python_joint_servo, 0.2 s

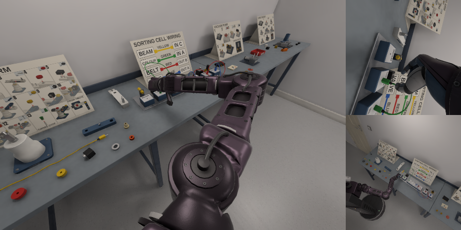R joints 87 108 -99 108 29 -34 3, 382 -606 110, 20 -79 -58, 97 24 1, 16, tips 12 19 104, 12 59 106, 5 36 62, -8 34 56, -18 33 50. Torso joints 569. Base. Head -68 44. Camera 80 -80 494, 27 -66 -70, -93 -38 0
arm.servo_j([1.511, 1.890, -1.722, 1.876, 0.508, -0.601, 0.057])
arm.gripper.move(0.016)
arm.move_thumb(0.012, 0.019, 0.104)
arm.move_index(0.012, 0.059, 0.106)
arm.move_middle(0.005, 0.036, 0.062)
arm.move_ring(-0.008, 0.034, 0.056)
arm.move_little(-0.018, 0.033, 0.050)
torso.move(0.569)
base.move(0.000, 0.000, 0.000)
head.move(-1.186, 0.768)

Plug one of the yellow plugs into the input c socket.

arm.servo_j([1.512, 1.889, -1.721, 1.883, 0.505, -0.610, 0.059])
arm.move_index(0.012, 0.060, 0.106)
arm.move_middle(0.005, 0.036, 0.063)
arm.move_little(-0.017, 0.033, 0.050)
base.move(0.005, 0.007, -0.004)
